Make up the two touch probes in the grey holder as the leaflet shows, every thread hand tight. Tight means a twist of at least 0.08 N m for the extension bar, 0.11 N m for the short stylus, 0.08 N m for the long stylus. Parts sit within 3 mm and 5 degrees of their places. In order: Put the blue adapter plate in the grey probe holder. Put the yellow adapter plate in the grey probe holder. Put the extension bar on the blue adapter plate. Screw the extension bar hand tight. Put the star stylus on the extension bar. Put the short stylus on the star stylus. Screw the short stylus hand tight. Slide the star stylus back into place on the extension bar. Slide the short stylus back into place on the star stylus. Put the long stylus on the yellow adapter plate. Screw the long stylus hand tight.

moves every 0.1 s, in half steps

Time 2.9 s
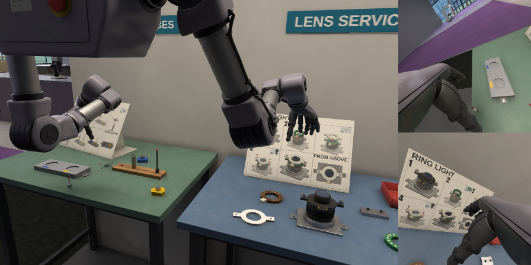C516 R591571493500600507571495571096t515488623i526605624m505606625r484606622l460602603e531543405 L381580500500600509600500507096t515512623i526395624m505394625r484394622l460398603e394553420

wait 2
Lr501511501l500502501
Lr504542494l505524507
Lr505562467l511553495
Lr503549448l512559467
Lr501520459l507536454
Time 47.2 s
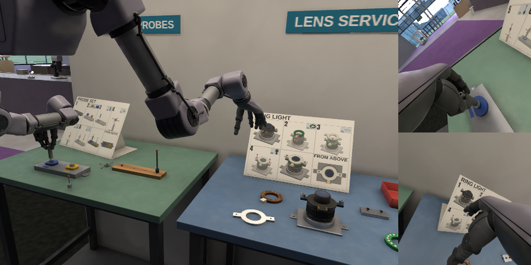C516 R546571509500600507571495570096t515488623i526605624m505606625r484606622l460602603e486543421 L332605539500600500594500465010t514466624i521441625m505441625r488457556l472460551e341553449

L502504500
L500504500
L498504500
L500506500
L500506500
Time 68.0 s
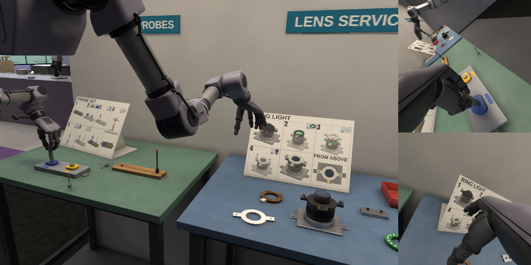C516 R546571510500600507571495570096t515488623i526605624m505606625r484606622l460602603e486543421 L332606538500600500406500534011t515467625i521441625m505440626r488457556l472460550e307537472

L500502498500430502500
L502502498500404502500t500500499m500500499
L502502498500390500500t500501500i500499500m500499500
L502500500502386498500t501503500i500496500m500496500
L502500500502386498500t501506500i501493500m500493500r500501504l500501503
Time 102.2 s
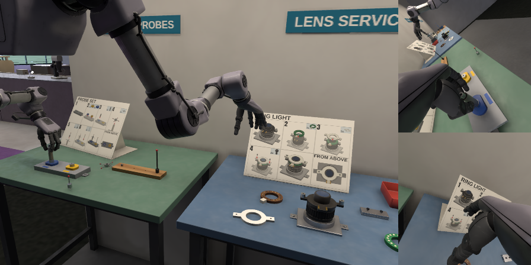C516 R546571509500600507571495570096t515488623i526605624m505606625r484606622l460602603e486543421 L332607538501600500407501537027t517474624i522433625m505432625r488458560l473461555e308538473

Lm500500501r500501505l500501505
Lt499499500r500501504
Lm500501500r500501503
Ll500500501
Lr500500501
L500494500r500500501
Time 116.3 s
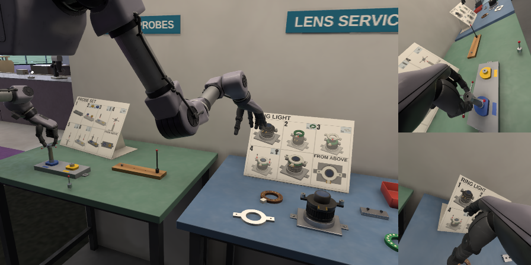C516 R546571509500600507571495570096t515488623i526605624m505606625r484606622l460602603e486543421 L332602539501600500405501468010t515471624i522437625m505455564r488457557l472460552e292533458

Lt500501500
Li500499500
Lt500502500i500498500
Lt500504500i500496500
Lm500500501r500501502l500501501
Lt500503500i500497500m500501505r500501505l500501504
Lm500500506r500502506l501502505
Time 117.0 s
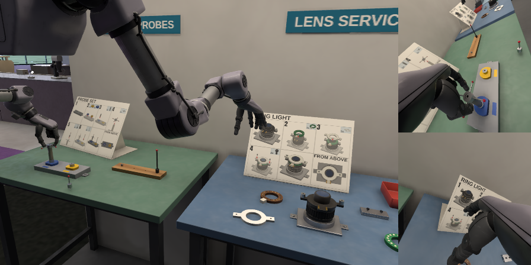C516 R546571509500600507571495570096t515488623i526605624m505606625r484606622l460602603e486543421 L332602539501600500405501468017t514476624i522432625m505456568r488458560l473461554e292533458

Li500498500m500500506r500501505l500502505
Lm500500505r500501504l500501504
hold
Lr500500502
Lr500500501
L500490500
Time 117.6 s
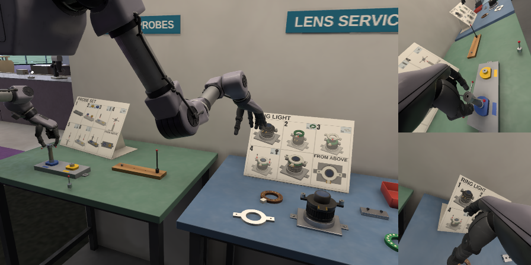C516 R546571509500600507571495570096t515488623i526605624m505606625r484606622l460602603e486543421 L332602539501600500405501468018t514477624i523430625m505456574r489460566l473462559e292533458

L500474500
L498468500
L500470500
L500482500
L500492500
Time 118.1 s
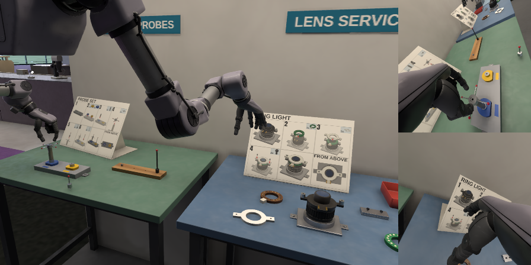C516 R546572509500600507571495570096t515488623i526605624m505606625r484606622l460602603e486543421 L332596539501600500405501468018t514477624i523430625m505456574r489460566l473462559e288529458

hold
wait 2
Lt500502500i500497501m500500502
Lt500511502i501487503m500498516
Lt500523502i502477502m500485537
Lt501529499i502475499m500453546
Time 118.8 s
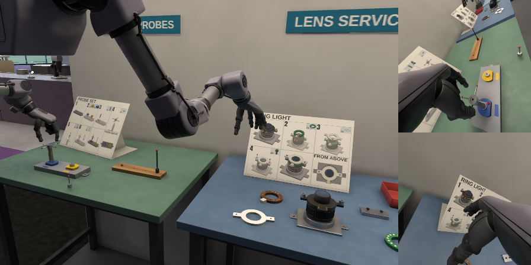C516 R546571509500600507571495570096t515488623i526605624m505606625r484606622l460602603e486543421 L332595539501600500405501468039t514489626i524416628m505454594r489460566l473462559e288529458

Lt501524497i502479497m500443532
Li501487497
Lm500479500
hold
hold
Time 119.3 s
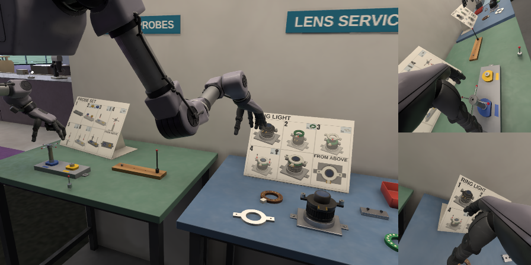C516 R546571509500600507571495570096t515488623i526605624m505606625r484606622l460602603e486543421 L332595539501600500405501468096t515512623i526394624m505394625r489460566l473462559e288529458

L504490494t500496501i500501500m500501500
L510482488502500500500t500494501i500504501m500505500
L520484474508500502500t500491501i499505501m500505500
L530490462514498502500t500493501i499507501m500506500
L538498450524500502500t500494500i499506500m500507500
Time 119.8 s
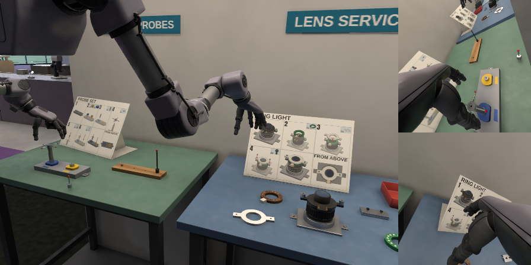C516 R546571510500600508571495570096t515488623i526605624m505606625r484606622l460602603e486543421 L335592536500600504405501468090t515504624i525399625m505398625r489460566l473462559e284527453

L544502444534500500500t500494500i499506500m500506500
L552508432538500498500i499506500m500507500
L558512426536500496500t500495500i499508500m500508500
L564518420524500492500t500494500i499510500m500510500
L566522420508500490500t500494500i499510500m500511500
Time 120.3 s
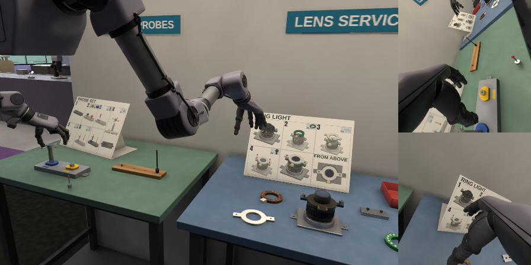C516 R546571509500600507571495570096t515488623i526605624m505606625r484606622l460602603e486543421 L350594518502594533406513470067t515495624i524413626m505412625r489460566l473462559e292534425

L566526422494502492500t500492500i499510500m500511500
L566530424482502494500t500491500i500505500m500505500
L560530434470502498500t500489500i500505500m500505500
L554530444462500504500t500490500i499506500m500506500
L548528454464500508500t499490500i499509500m500509500
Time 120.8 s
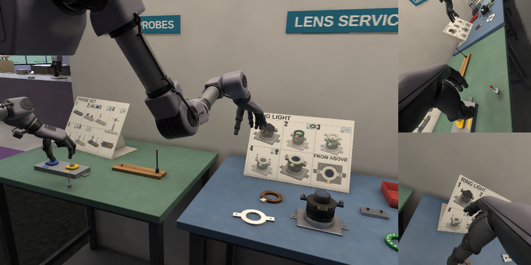C516 R546572509500600507571495570096t515488623i526605624m505606625r484606622l460602603e486543421 L366602499505599516406510468041t516481624i523424626m505424625r489460566l473462559e316543410

L542530458470500508500t499497500i499506500m500505500
L534530464480500506500t500497500i500505500m500505500
L524530472488500504500m500501500
L514526482t501493499i500504499m500503499r500500499l500500499
L506520492t500498500i500501500m500502500r500500501l500500501
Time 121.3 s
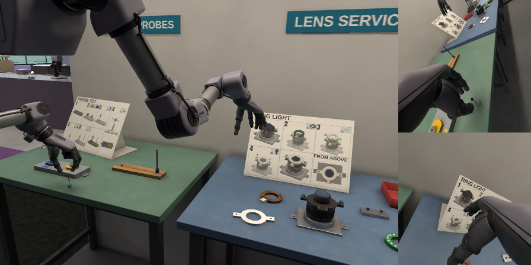C516 R546571509500600507571495570096t515488623i526605624m505606625r484606622l460602603e486543421 L374610490500600500406500467027t515474624i522433625m505431625r489460566l473462559e334546407

L502512498t500497499i500502499r500501500l500501500
Lt500502500i500499500r500500501l500500501
hold
hold
L500510500
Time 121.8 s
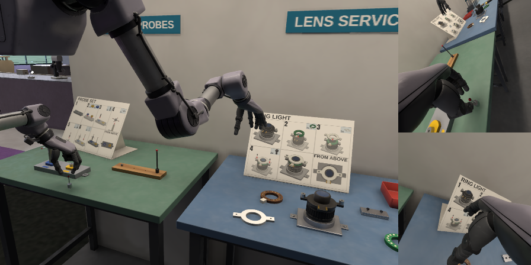C516 R546571509500600507571495570096t515488623i526605624m505606625r484606622l460602603e486543421 L375611489500600500406500467026t515474624i522433625m505433625r489460566l473462560e334546407

L500522500
L500536500
L500544500
L500544500
L500540500
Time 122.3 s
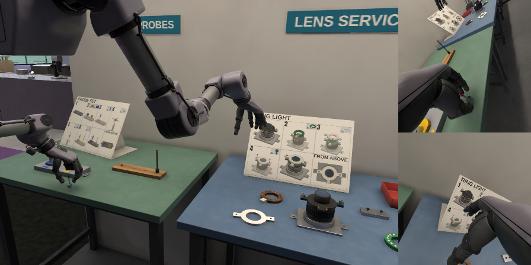C516 R546571509500600507571495570096t515488623i526605624m505606625r484606622l460602603e486543421 L375621489500600500406500467026t515474624i522433625m505433625r489460566l473462560e335547409

L500530500
L500520500
L500510500
hold
hold
Lt500499500i500501500m500502500
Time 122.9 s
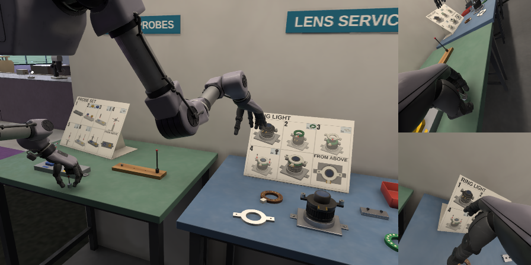C516 R546571509500600507571495570096t515488623i526605624m505606625r484606622l460602603e486543421 L375625489500600500406500467026t515474624i522433625m505433625r489460566l473462560e335548411

L500500500t500496500i500504500m500505500
Lm500505500
Lt500496500i500504500m500505500
Lt500497500i500504500m500505500
Lt500497500i500504500m500505500
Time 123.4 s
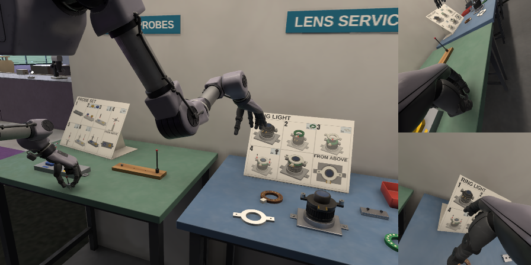C516 R546571509500600507571495570096t515488623i526605624m505606625r484606622l460602603e486543421 L375625489500600500406500467014t516469624i522439625m505441626r489460566l473462560e335548411

Lt499497500i500504500m500505500
Lt499501500i500504500m500501499
Li500505500m500500499
Lt500501500i500505500
hold
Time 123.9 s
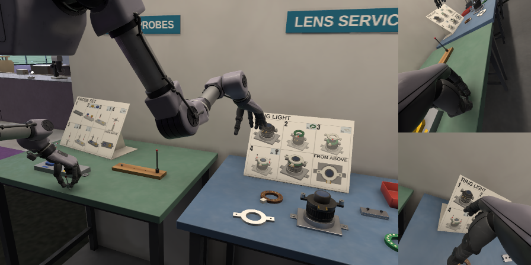C516 R546571509500600507571495570096t515488623i526605624m505606625r484606622l460602603e486543421 L375625489500600500406500467012t515470624i521445626m505442625r489460566l473462560e335548411

Lt501493499i500501499m500502499r500500499l500500499
Lt501490498i500502499m500504499r500500497l500500497
Lm500503499
Lt501492497i500505498m500504498r500500497l500500497
Lt501491497i500506497m500505497r500500497
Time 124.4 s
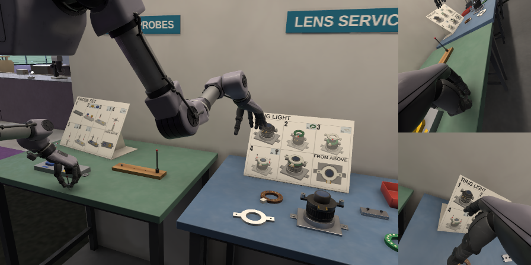C516 R546571509500600507571495570096t515488623i526605624m505606625r484606622l460602603e486543421 L375625489500600500406500467009t515467624i521444625m505443625r489460563l473462556e335548411

Lt501490497r500500497l500500498
Lm500505498r500500497l500500498
Lr500500497l500500498
L500498500l500499498
L498486502500498500500r500499498l500499498
